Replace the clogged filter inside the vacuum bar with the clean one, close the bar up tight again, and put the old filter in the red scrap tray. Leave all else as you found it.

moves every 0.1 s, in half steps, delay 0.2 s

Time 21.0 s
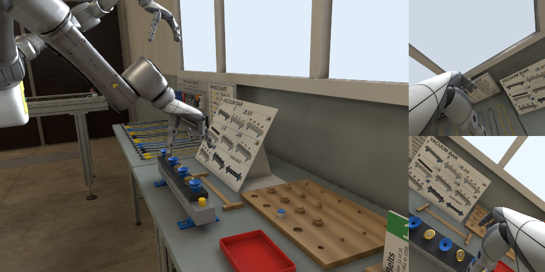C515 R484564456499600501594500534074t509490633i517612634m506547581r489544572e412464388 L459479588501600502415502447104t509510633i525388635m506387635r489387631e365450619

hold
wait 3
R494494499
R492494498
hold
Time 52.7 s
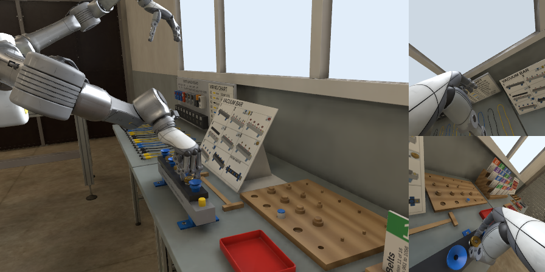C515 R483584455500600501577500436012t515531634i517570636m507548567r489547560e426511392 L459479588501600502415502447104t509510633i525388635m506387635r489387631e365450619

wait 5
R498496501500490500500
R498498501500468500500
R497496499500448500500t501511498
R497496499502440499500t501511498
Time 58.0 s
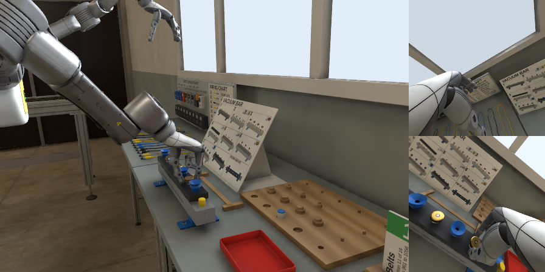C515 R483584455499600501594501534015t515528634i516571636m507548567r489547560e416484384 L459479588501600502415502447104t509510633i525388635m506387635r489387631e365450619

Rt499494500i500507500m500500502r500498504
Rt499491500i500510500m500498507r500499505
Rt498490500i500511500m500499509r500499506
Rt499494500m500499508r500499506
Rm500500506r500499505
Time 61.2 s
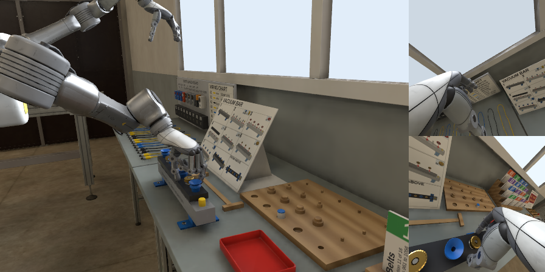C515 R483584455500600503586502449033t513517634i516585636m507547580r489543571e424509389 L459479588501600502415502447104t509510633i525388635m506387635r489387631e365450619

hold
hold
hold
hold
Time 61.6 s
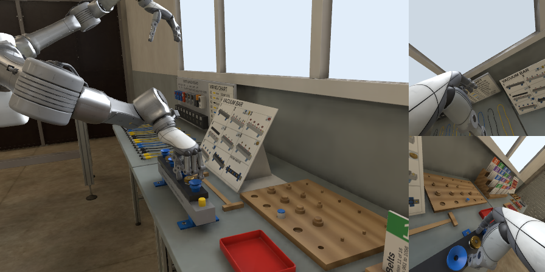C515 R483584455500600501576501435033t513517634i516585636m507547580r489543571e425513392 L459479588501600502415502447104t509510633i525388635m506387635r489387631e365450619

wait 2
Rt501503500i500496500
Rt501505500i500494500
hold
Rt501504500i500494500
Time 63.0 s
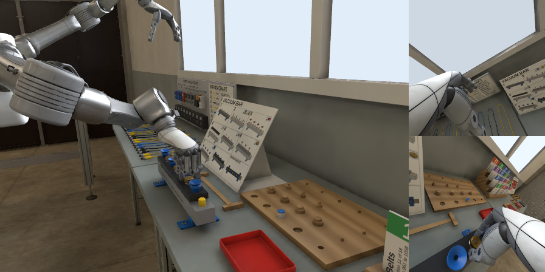C515 R483584455500600501576501435013t515529634i516571636m507547580r489543571e426513392 L459479588501600502415502447104t509510633i525388635m506387635r489387631e365450619

Rt500504499i501490499m500500499
Rt501508497i502486497m500500497r500500497
Rt501511497i503484496m500500496
Rt501511497i502485495r500500497
Rt501511497m500500497r500500497
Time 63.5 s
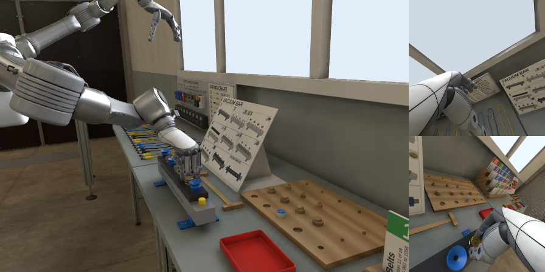C515 R483584455500600501576501435011t515531634i517569636m507547579r489543569e426513392 L459479588501600502415502447104t509510633i525388635m506387635r489387631e365450619

R497496502t501511497m500500497r500500497
Rt501511497m500500497r500500497
Rt501510497m500500497r500501497
R497496499t500511497m500500497r500501497
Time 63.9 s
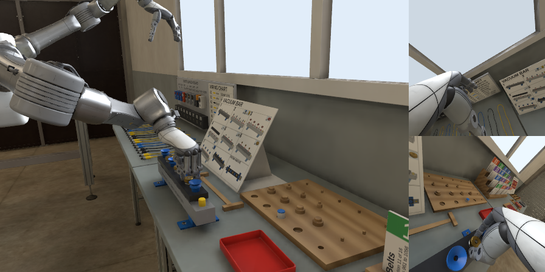C515 R484584455500600501576501435011t515531634i516569636m507547575r489543566e426513392 L459479588501600502415502447104t509510633i525388635m506387635r489387631e365450619

Rt500511497m500500497r500501497
Rt501511497m500500497r500501498
Rt501511497i502486496m500500497
Rt501511497m500501498r500502499
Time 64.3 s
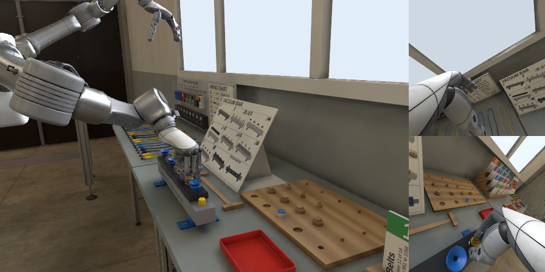C515 R484584455500600501576501435011t515530634i516569636m507547571r489544562e425513392 L459479588501600502415502447104t509510633i525388635m506387635r489387631e365450619

Rt501511497
Rt501511497m500501499
Rt501511497
Rt501511497
Rt501511497
Rt501511497
Rt501511497
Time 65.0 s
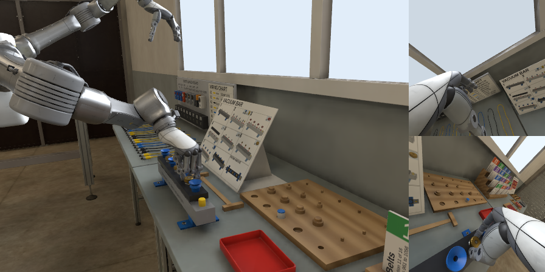C515 R484584455500600501576501435012t515530634i516569636m507548568r489546560e425513392 L459479588501600502415502447104t509510633i525388635m506387635r489387631e365450619

Rt501511497
Rt501511497
Rt501511497
Rt501511498
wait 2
R498496501500488500500t501511497
R498496501500466500500t501511497
R498496501502448499500
R496496501502440499500t501512497
R496496501502442499500t501512497
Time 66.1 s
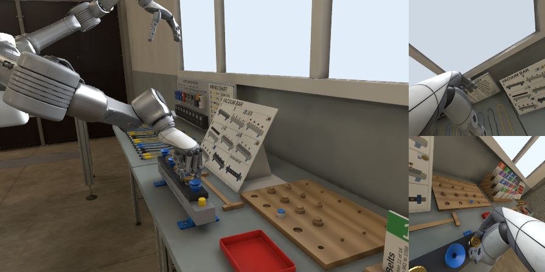C515 R484584455500600501588501452012t515530634i516568636m507548568r489546560e423508389 L459479588501600502415502447104t509510633i525388635m506387635r489387631e365450619

R498496501500444500500
R498496501500444500500t501511497
R498494501502446499500
R497496502503446501500
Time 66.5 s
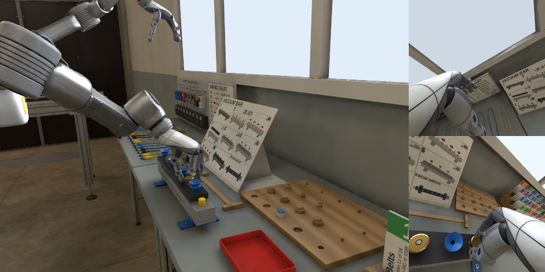C515 R484584455499600500600501491012t515530634i516568636m507548568r489546560e418497384 L459479588501600502415502447104t509510633i525388635m506387635r489387631e365450619

R497496499503446501500t501512497
R497496499502450499500
R497494499502466499500
hold
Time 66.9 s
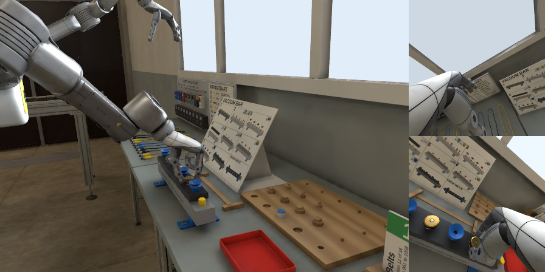C515 R484584455499600501596501528012t515530634i516568636m507548568r489546560e416487383 L459479588501600502415502447104t509510633i525388635m506387635r489387631e365450619

hold
hold
R496498501
R497496499
hold
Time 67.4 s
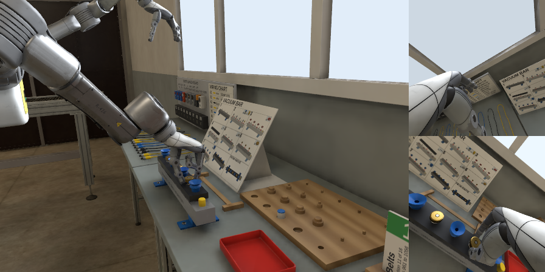C515 R483584455499600501594501534012t515530634i516568636m507548568r489546560e416486383 L459479588501600502415502447104t509510633i525388635m506387635r489387631e365450619

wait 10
Rt501512497
hold
R497498499
hold
hold
hold
hold
hold
Rt500508499i501491498
Rt500502500i500498500
Rt500499500i500501500
hold
Rt500499499i500501499
hold
Rt500497500i500504500
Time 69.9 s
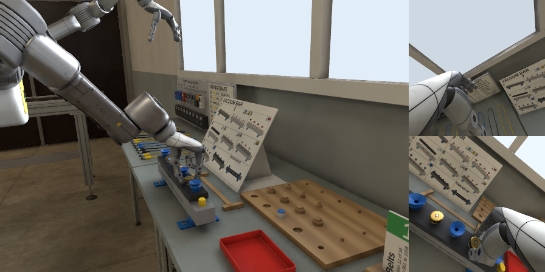C515 R484584455499600501594501534015t515527634i516570635m507548568r489546560e416486383 L459479588501600502415502447104t509510633i525388635m506387635r489387631e365450619

Rt499494500i500509500m500499505r500498504
Rt499491500i500511500m500499506r500497507
Rt498490500i500512500m500500506r500497507
Rt499494500m499500507r500499506
Ri500504500m499500506r500500504
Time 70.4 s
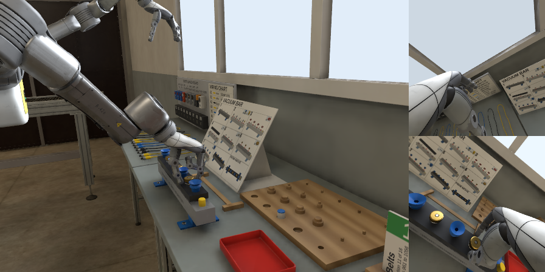C515 R484584455499600501594501534027t514520634i516579635m507547573r489544566e416486383 L459479588501600502415502447104t509510633i525388635m506387635r489387631e365450619

Rt500501500
Rt500501500m500500502
Rr500500501
hold
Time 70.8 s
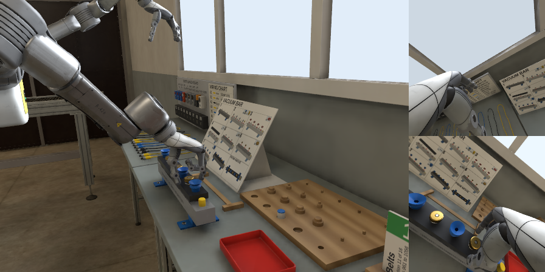C515 R484584455499600501594501534033t513517634i516585635m507547580r489543571e416486383 L459479588501600502415502447104t509510633i525388635m506387635r489387631e365450619

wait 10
R496498501500506500500
R496498501500526500500
R496498501500544500500
R496498501500552500500
R496496501499552498500
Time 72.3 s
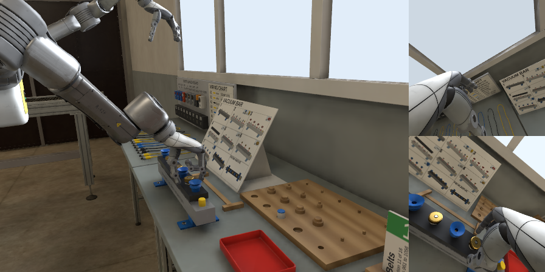C515 R483584455499600502597501523033t513517634i516585635m507547580r489543571e416489383 L459479588501600502415502447104t509510633i525388635m506387635r489387631e365450619

R496496501499552498500
R497498499497554499500
R496498501498554501500
R496498501498556501500
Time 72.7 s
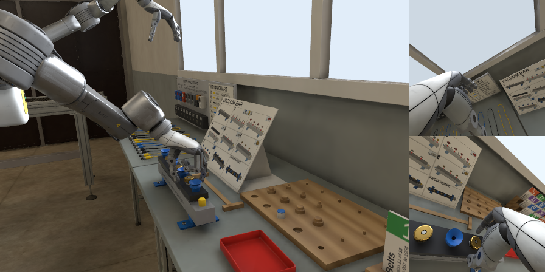C515 R483584455500600502599501486033t513517634i516585635m507547580r489543571e418500384 L459479588501600502415502447104t509510633i525388635m506387635r489387631e365450619

R496498501497558499500
R498498501497560499500
R498498501497546499500
R497498502498524501500
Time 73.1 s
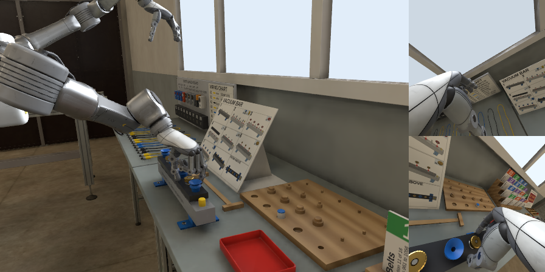C515 R483584455500600502586501448033t513517634i516585635m507547580r489543571e423513389 L459479588501600502415502447104t509510633i525388635m506387635r489387631e365450619

hold
hold
R497496499
hold
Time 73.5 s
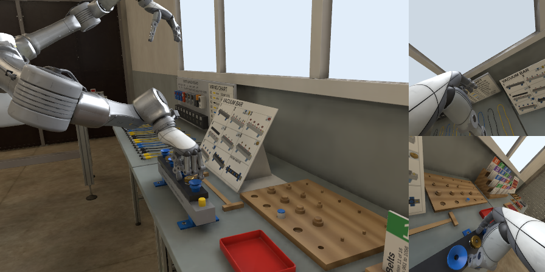C515 R483584455500600502576501435033t513517634i516585635m507547580r489543571e424516391 L459479588501600502415502447104t509510633i525388635m506387635r489387631e365450619

hold
hold
R497498499
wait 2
Rt500502500i500497500
Rt501504500i500495500
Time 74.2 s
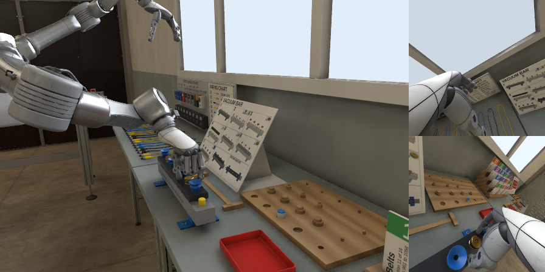C515 R483584455500600502576501435033t513517634i516585635m507547580r489543571e424516391 L459479588501600502415502447104t509510633i525388635m506387635r489387631e365450619

Ri500495500
Rt501503500i500495500
Rt501503500i500495500
Ri500495500
Rt501503500i500495500
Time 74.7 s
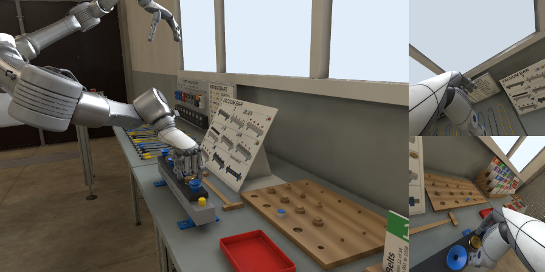C515 R483584455500600502576501435026t514521634i516579635m507547580r489543571e424516391 L459479588501600502415502447104t509510633i525388635m506387635r489387631e365450619

Rt501503500i500495500
Rt501503500i500495500
Rt501503501i500495500
Rt501503501i500495500
